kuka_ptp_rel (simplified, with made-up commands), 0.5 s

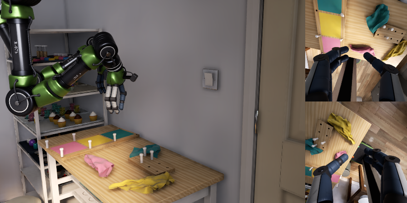R joints 43 -10 137 41 -110 125, 338 -366 1130, 0 0 -100, -84 -55 0, 38, tips 0 -28 145, 12 27 146, -12 27 147. L joints -16 13 109 -144 100 -51, 507 32 1118, 0 0 -100, 16 -99 0, 35, tips 0 27 145, 12 -26 147, -12 -25 147. Torso joints 809. Base. Camera -204 -1303 1383, 59 78 -21, 80 -60 -3

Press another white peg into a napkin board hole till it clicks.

R: PTP_REL {A1 -0.17, A2 0.13, A3 0.29, A4 -0.16, A5 0.01, A6 0.71}
L: PTP_REL {A1 -0.98, A2 1.88, A3 -1.14, A4 -0.35, A5 0.11, A6 1.10}
L: GRIP(35.8)
